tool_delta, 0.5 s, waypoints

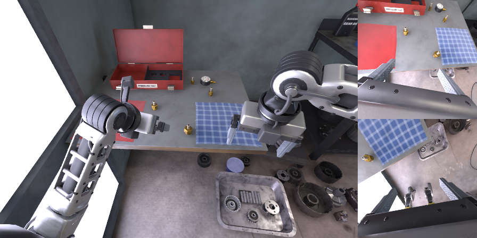R 188 351 259, 3 99 10, 95 0 -31, 110. L -93 378 361, 20 77 61, 95 0 -31, 110. Base. Head 18 45. Camera 515, 0 71 71, 100 0 0

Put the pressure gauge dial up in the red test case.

R530652520500517500500 L500500500
